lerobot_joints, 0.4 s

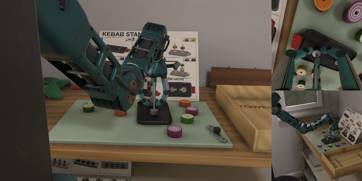R joints 24 42 78 13 -83 163, 608 -203 44, 0 0 -100, -100 7 0, 27, tips 0 -22 152, 19 11 152, -19 11 152. Torso joints 604. Camera -232 -166 331, 96 3 -28, 3 -100 0
{"j1.pos": 23.5, "j2.pos": 42.4, "j3.pos": 78.4, "j4.pos": 12.7, "j5.pos": -82.6, "j6.pos": 163.2, "grip.pos": 18, "thumb_x.pos": 0.0, "thumb_y.pos": -22.2, "thumb_z.pos": 151.8, "index_x.pos": 19.1, "index_y.pos": 11.0, "index_z.pos": 152.0, "middle_x.pos": -18.8, "middle_y.pos": 10.8, "middle_z.pos": 152.0, "t1.pos": 604.4}

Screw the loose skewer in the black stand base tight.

{"j1.pos": 26.9, "j2.pos": 46.9, "j3.pos": 69.3, "j4.pos": 32.2, "j5.pos": -90.9, "j6.pos": 131.8, "grip.pos": 20, "thumb_x.pos": 0.0, "thumb_y.pos": -23.2, "thumb_z.pos": 152.8, "index_x.pos": 20.1, "index_y.pos": 12.0, "index_z.pos": 153.0, "middle_x.pos": -20.4, "middle_y.pos": 11.2, "middle_z.pos": 152.9, "t1.pos": 604.4}
